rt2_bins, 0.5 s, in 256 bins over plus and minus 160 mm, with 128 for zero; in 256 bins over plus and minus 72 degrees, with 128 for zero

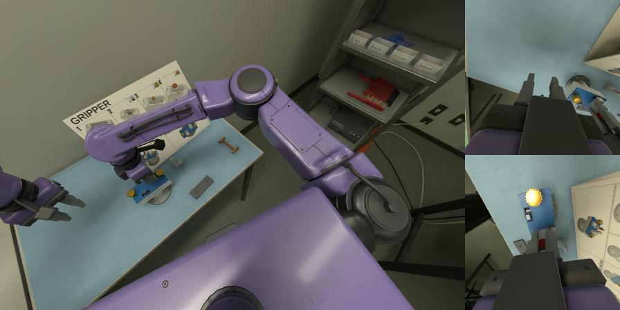R 418 130 119, 0 0 -100, 96 28 0, 15. L 396 339 153, 0 -1 -100, 52 -86 0, 33. Camera 110 -29 627, 45 -22 -87, -44 -90 0

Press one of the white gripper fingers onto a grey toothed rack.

0 128 128 125 128 128 127 254 128 128 128 128 128 128 164
